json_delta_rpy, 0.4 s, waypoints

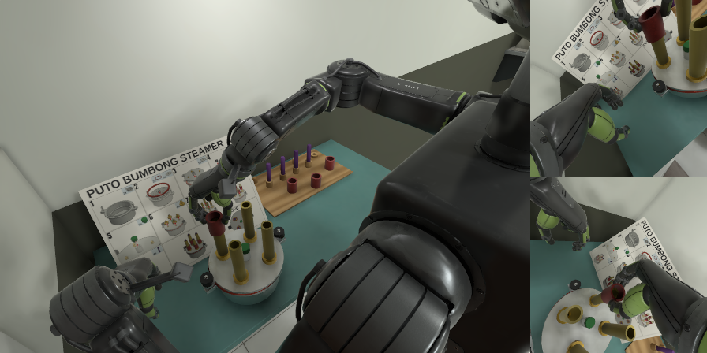R 404 192 1042, 0 0 -100, 81 58 0, 30, tips 15 24 124, 23 69 125, 6 69 126, -10 42 56, -22 42 51. L 369 369 972, 0 0 -100, -93 36 0, 41, tips 15 -19 124, 23 -75 125, 6 -75 125, -10 -40 66, -22 -39 60. Base. Camera 11 356 1470, 61 -49 -62, -66 -75 -6

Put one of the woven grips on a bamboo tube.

{"right": {"position": {"x": -0.6, "y": -0.5, "z": -10.8}, "grip": 0.16, "thumb": {"thumb_x": 0.4, "thumb_y": 9.8, "thumb_z": -2.0}, "index": {"index_x": -0.6, "index_y": -4.6, "index_z": -1.0}, "middle": {"middle_x": -0.2, "middle_y": -5.8, "middle_z": -2.5}, "ring": {"ring_x": -0.1, "ring_y": 0.2, "ring_z": -0.2}, "little": {"little_x": 0.5, "little_y": -0.4, "little_z": 0.8}}, "left": {"position": {"x": 0.0, "y": -0.2, "z": 0.1}, "rotation": {"roll": 0.1, "pitch": 0.0, "yaw": 0.0}, "thumb": {"thumb_x": 0.1, "thumb_y": 0.2, "thumb_z": 0.1}, "index": {"index_x": 0.0, "index_y": 0.9, "index_z": -0.5}, "middle": {"middle_x": -0.5, "middle_y": 0.0, "middle_z": 0.1}, "ring": {"ring_x": 0.0, "ring_y": -0.5, "ring_z": -0.3}, "little": {"little_x": 0.1, "little_y": 0.5, "little_z": -0.3}}, "base": {"forward": 0.1, "left": -0.2, "turn_left": 0.0}}
